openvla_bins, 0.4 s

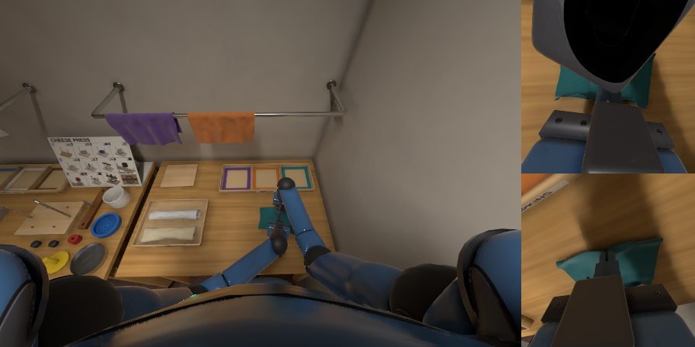R 110 185 935, 0 59 80, 98 16 -12, 3. L 92 253 878, 13 -6 99, 98 15 -12, 4. Base. Camera 903, 0 -59 -81

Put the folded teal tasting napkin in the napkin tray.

132 97 92 130 132 142 16 127 97 93 129 132 143 15 128 128 128
